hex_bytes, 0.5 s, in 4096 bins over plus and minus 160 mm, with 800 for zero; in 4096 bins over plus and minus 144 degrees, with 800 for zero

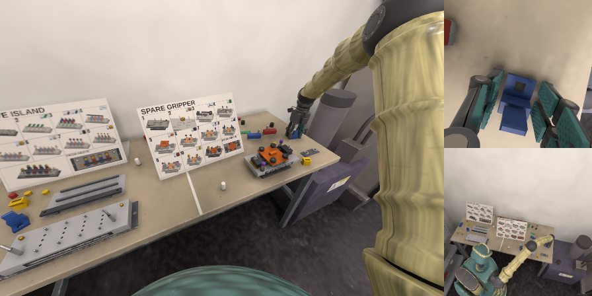R 418 482 726, 0 100 0, 99 0 15, 48. Base. Camera 502, 0 63 78, 100 0 0

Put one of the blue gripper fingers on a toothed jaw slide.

8018027FF800800800E99800800800
